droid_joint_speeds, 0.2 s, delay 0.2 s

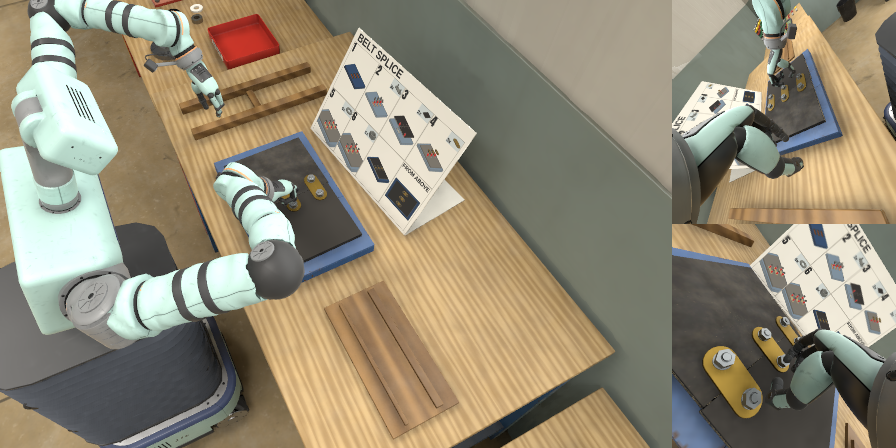R joints 120 52 -98 125 82 -78 119, 486 -37 911, 2 0 -100, 98 21 2, 15, tips 13 20 91, 14 59 92, 5 37 62. L joints 119 106 -93 125 143 -63 -10, 427 247 1000, 0 -1 -100, -43 90 -1, 17, tips 13 -19 104, 13 -60 105, 5 -37 62. Torso joints 157. Base. Camera 287 -716 1887, 25 50 -83, 90 -44 0

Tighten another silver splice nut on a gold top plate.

[-0.13, 0.00, 0.03, -0.13, -0.11, 0.19, -0.29, 0.81, 0.000, 0.000, 0.000, 0.000, 0.000, 0.000, 0.000, 0.000, 0.000, 0.00, 0.00, 0.00, 0.00, 0.00, 0.00, 0.00, 0.79, 0.000, 0.000, 0.000, 0.000, 0.000, 0.000, 0.000, 0.000, 0.000, 0.000, 0.000, 0.000, 0.00]
